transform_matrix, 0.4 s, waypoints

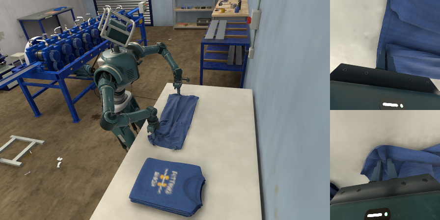R 326 -253 823, 0 0 -100, 1 100 0, 14. L 376 309 830, 1 -1 -100, -2 -100 1, 3. Base. Camera 751 -1270 1817, -25 77 -58, 96 26 -7
right matrix: -1.000 0.010 -0.002 0.326 0.010 1.000 -0.005 -0.253 0.002 -0.005 -1.000 0.823; gripper: 0.014
left matrix: 1.000 -0.019 0.008 0.376 -0.019 -1.000 -0.007 0.309 0.009 0.007 -1.000 0.830; gripper: 0.003
base: 0.000 0.000 0.000

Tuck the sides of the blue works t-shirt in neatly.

right matrix: -1.000 0.010 -0.002 0.326 0.010 1.000 -0.004 -0.257 0.002 -0.004 -1.000 0.823; gripper: 0.007
left matrix: 1.000 -0.019 0.009 0.376 -0.019 -1.000 -0.007 0.309 0.009 0.007 -1.000 0.830; gripper: 0.000
